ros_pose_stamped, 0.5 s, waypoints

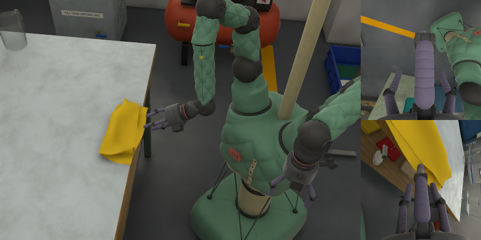R 416 -301 839, 59 -61 -52, 37 -37 85, 51. L 370 303 1045, 0 0 -100, 0 -100 0, 102. Camera 1048 569 2027, -46 -50 -73, -77 64 4
right_pose: {position: {x: 0.4158, y: -0.3012, z: 0.8388}, orientation: {x: 0.808, y: 0.330, z: 0.183, w: 0.453}}
right_gripper: {position: 0.0512}
left_pose: {position: {x: 0.3695, y: 0.3030, z: 1.0450}, orientation: {x: -1.000, y: 0.000, z: 0.001, w: 0.000}}
left_gripper: {position: 0.1020}

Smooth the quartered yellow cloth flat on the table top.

right_pose: {position: {x: 0.4398, y: -0.3257, z: 0.8252}, orientation: {x: 0.800, y: 0.328, z: 0.190, w: 0.465}}
left_pose: {position: {x: 0.3693, y: 0.3028, z: 1.0451}, orientation: {x: -1.000, y: 0.000, z: 0.001, w: 0.000}}
